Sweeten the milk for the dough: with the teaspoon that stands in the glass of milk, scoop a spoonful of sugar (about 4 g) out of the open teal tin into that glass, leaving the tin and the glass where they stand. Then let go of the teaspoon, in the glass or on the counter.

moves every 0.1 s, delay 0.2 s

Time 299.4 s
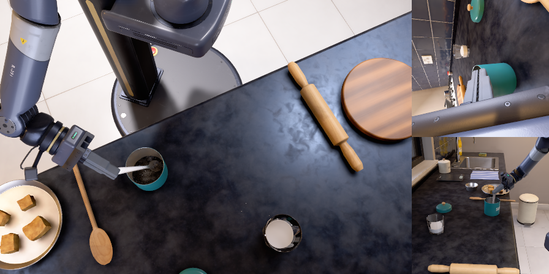C574 R453702289583536458455588487001e438615352

R496483499503500491500
R493483498503500490500
R491487497503500489500
R491492497503500488500
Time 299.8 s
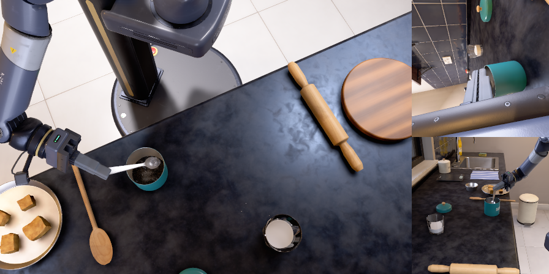C574 R450697288587525458468594491001e436617352

R495496498502500492500
R499498500
hold
hold
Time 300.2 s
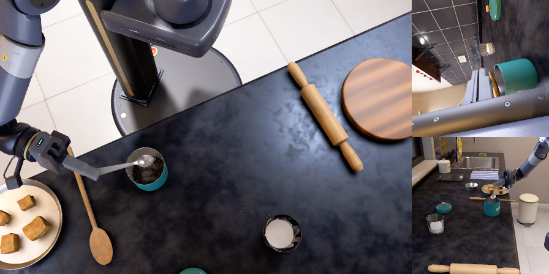C574 R446693287590514459483598495001e433622351

hold
hold
hold
R502499500
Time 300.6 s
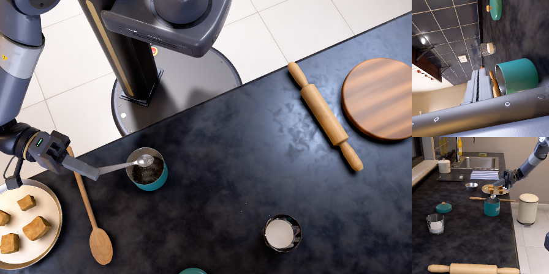C574 R446693287590513459483598495001e433622351

hold
hold
hold
R505493498500500499500
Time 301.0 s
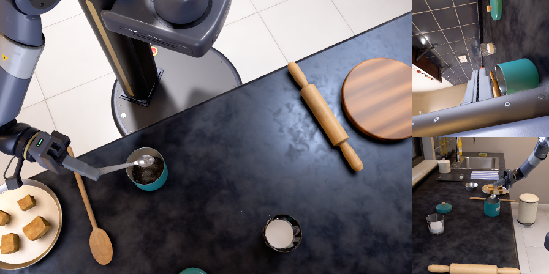C574 R446693286590513459483598495001e433622351

R511487495501499499500
R522485489501498499500
R531487483500497499500
R539489478500496499500
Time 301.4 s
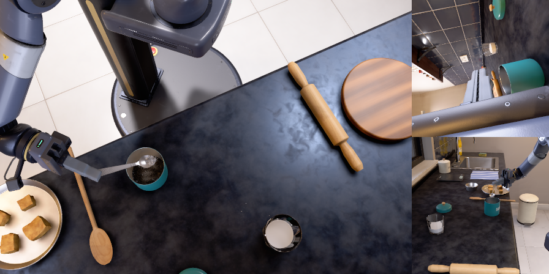C574 R448690285591513460484599495001e435620350

R544491475500496499500
R547493474500496500500
R547495475500496501500
R548496475499496501500
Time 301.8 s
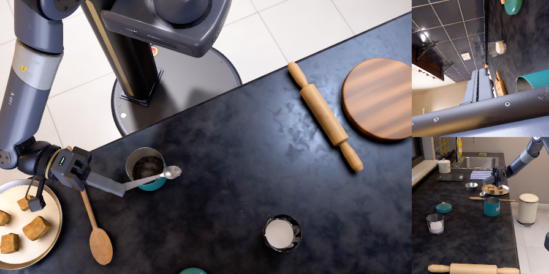C574 R464685276593512465486599495001e444618345

R546498475499496501500
R545499476499496501500
R547499476499496502500
R547500476499496503500
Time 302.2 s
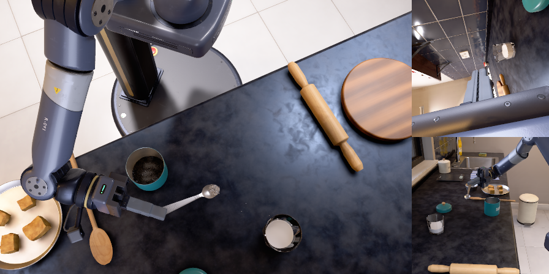C574 R485684264595513471485599493001e455619338

R546502476498496503500
R547503476497496505500
R546504478496497507500
R539504484494498510500
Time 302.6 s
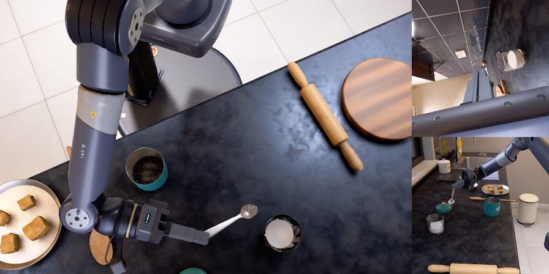C574 R505684253596516478482598490001e466623331

R530505491492498513500
R518499498490499515500
R510494503490500516500
R508491506490501516500
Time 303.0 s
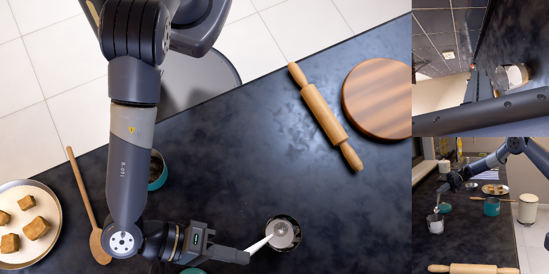C574 R522686245594528481468593481001e477625328

R509493507491500516500
R509493507491500516500
R510494507491500516500
R510495507491500514500
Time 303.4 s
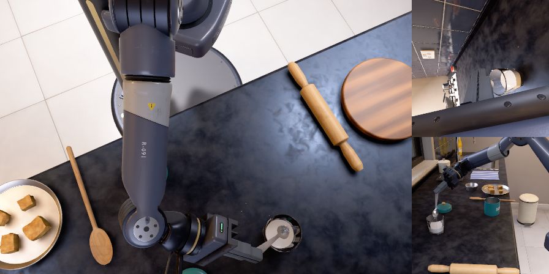C574 R526684247585547475447579469001e482614335

R509497507493500511500
R505501504496500507500
R501505502
R500510501
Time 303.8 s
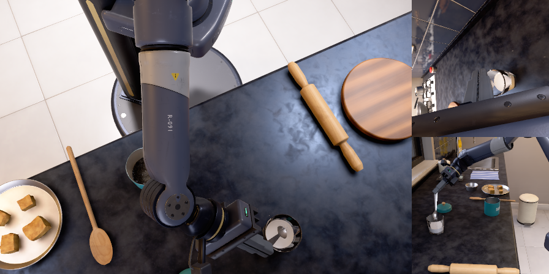C574 R531682249574560468432562460001e487606342

R500515501501500499500
R500518501501500498500
R500519501501500498500
R501519501502500497500
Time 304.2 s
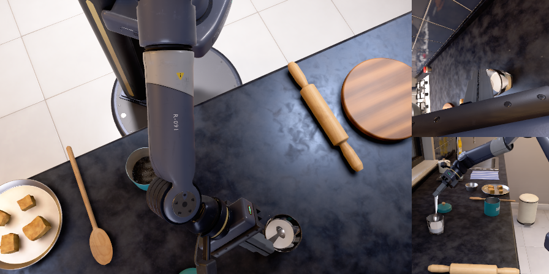C574 R531688250573561468431561460001e488608340

R501518501502500497500
R501515502502500497500
R500511502502500496500
R500508501
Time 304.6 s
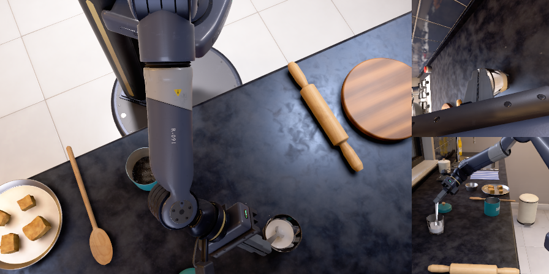C574 R531696250575559470434565461001e487612336

R500506501501500498500
hold
hold
hold
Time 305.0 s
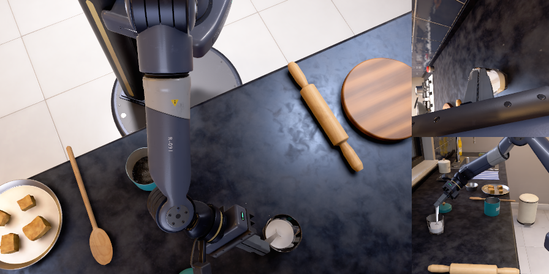C574 R531700250577556471437568463001e487615334

hold
hold
hold
R500499502
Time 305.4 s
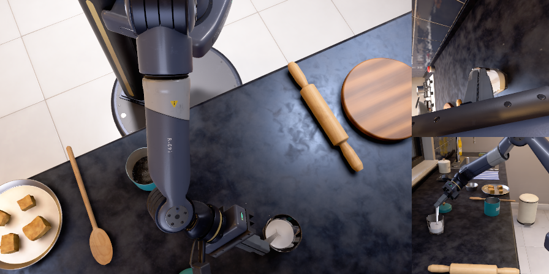C574 R531700250578556471437568463001e487615334

hold
hold
hold
hold
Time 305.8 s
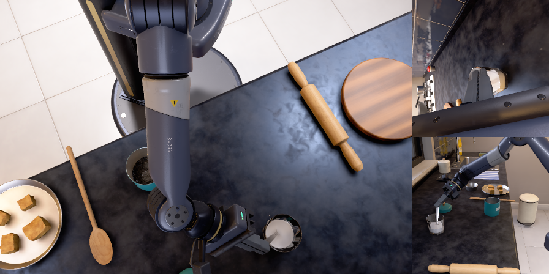C574 R531700250578556471437568463001e487615334

hold
R500499501500500500525
hold
hold
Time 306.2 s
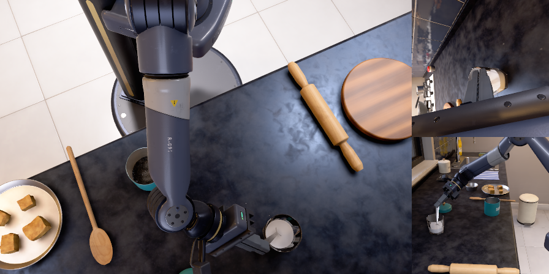C574 R531700250577556471437568463001e487615334

hold
hold
hold
R497497502500500500505
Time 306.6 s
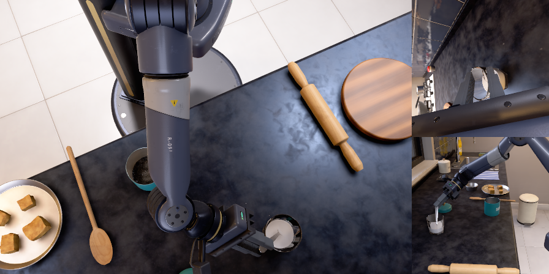C574 R531700250577556471437568463026e487615334

R492493503
R486487506500500500509
R481480508
R477473509500500500510
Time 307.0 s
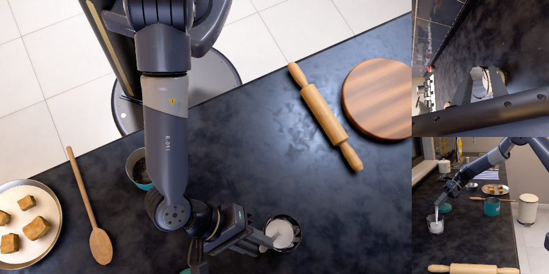C574 R530698251577556471437568463031e486614335

R477469510500500500500
R479467509500500500507
R481467508
R485472506500500500504
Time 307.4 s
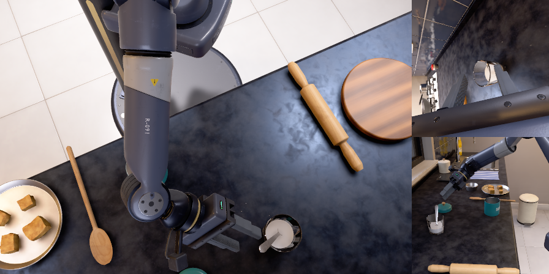C574 R519686255577556471437568463054e480605343

R489476505
R493485503
R497493502
hold
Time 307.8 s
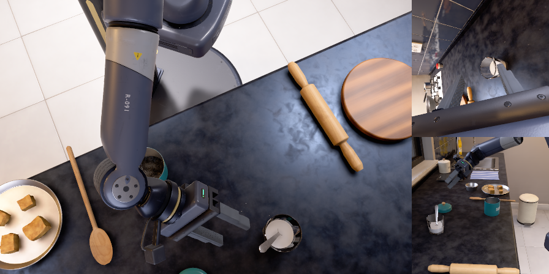C574 R513674257577556471437568463060e478601348

hold
hold
hold
hold
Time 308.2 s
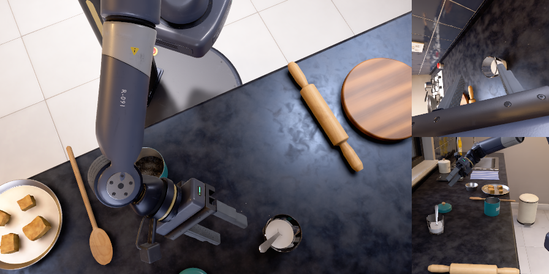C574 R513674257577556471437568463060e478600348

hold
hold
hold
hold
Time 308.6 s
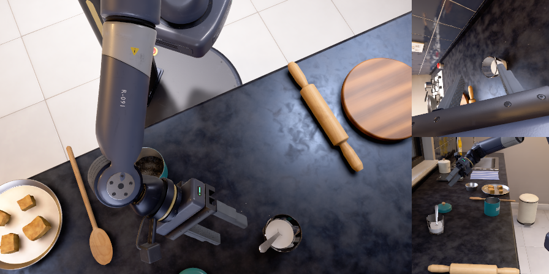C574 R513674257577556471437568463060e478600348

hold
hold
hold
hold
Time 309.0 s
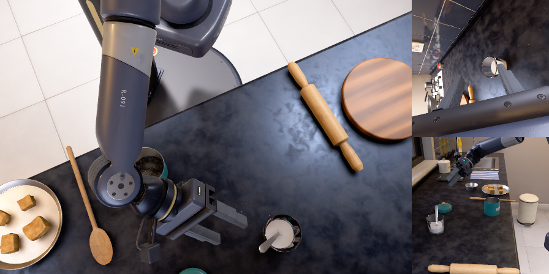C574 R513674257577556471437568463060e478600348

hold
hold
hold
hold
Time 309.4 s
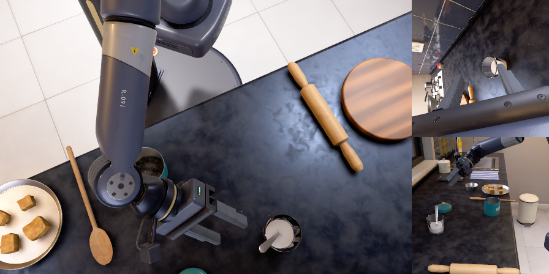C574 R513674257577556471437568463060e478600348

done
